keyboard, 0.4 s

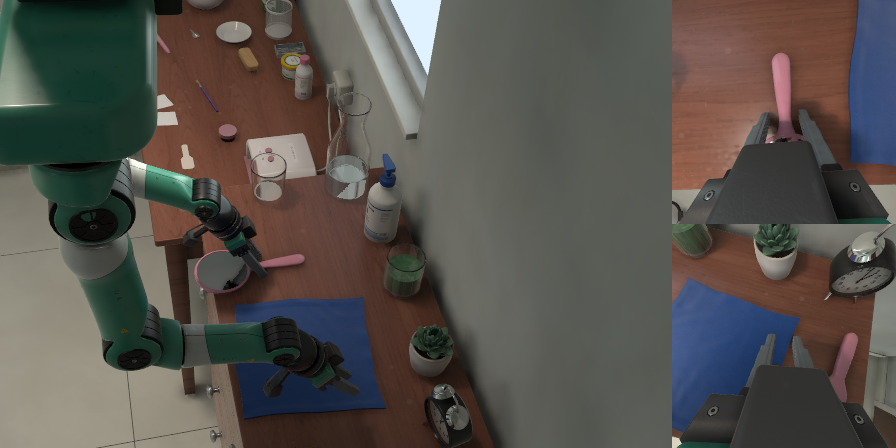R 114 1389 887, 52 83 23, 41 0 -91, 25. L -67 1455 1214, 42 90 12, 27 0 -96, 43. Base. Camera 2420, 5 74 68, 100 -7 0

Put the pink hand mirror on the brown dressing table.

L> r3 w1 x40
